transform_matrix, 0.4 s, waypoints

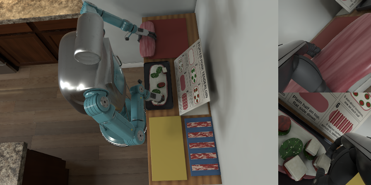R 323 -95 902, 0 0 -100, 97 -25 0, 19, tips 17 23 107, 17 69 108, 6 44 68. L 332 430 862, 27 -6 -96, -95 16 -28, 96, tips 16 21 118, 22 -111 121, 2 -106 122. Base. Camera 288 -636 2367, -4 39 -92, 99 -11 -9
right matrix: 0.250 0.968 -0.002 0.323 0.968 -0.250 0.001 -0.095 0.001 -0.002 -1.000 0.902; gripper: 0.019; thumb: 0.017 0.023 0.107; index: 0.017 0.069 0.108; middle: 0.006 0.044 0.068
left matrix: -0.169 -0.948 0.271 0.332 -0.985 0.160 -0.058 0.430 0.012 -0.277 -0.961 0.862; gripper: 0.096; thumb: 0.016 0.021 0.118; index: 0.022 -0.111 0.121; middle: 0.002 -0.106 0.122
base: 0.000 0.000 0.000

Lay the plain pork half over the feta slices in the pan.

right matrix: 0.233 0.972 -0.002 0.327 0.972 -0.233 0.001 -0.089 0.000 -0.002 -1.000 0.911; gripper: 0.004; thumb: 0.017 0.028 0.105; index: 0.018 0.063 0.106; middle: 0.006 0.044 0.064
left matrix: -0.169 -0.948 0.270 0.332 -0.986 0.160 -0.056 0.430 0.010 -0.276 -0.961 0.864; thumb: 0.014 0.016 0.119; index: 0.022 -0.108 0.122; middle: 0.003 -0.094 0.122
